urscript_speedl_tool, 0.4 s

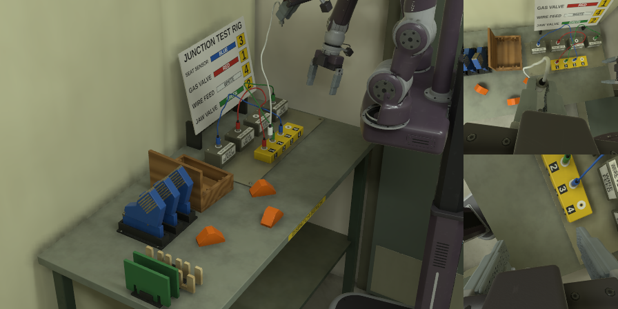R 314 1147 2339, -21 96 -19, -69 -1 72, 94. L 148 749 1994, -37 82 44, 76 0 65, 14. Base. Camera 1381, 0 52 85, 100 0 0

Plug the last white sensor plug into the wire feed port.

speedl(in_tool([0.000, 0.000, 0.000, 0.00, 0.00, 0.00]), a=5) # right
rq_move(1) # right
speedl(in_tool([0.000, 0.000, 0.000, 0.00, 0.00, 0.00]), a=5) # left
rq_move(255) # left
set_base([-0.010, -0.116, 0.154])
